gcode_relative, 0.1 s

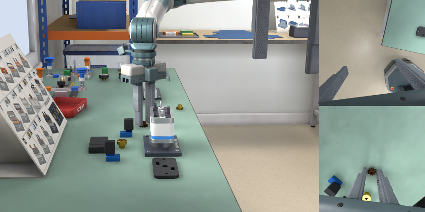R 598 -260 21, 0 0 -100, -96 -28 0, 27. L 622 403 307, 0 0 -100, 0 -100 0, 128. Base. Camera 1125 1062 439, -39 -89 -26, -92 40 1

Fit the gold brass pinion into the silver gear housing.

T1 G91 G1 X-0.3 Y-0.5 Z2.2
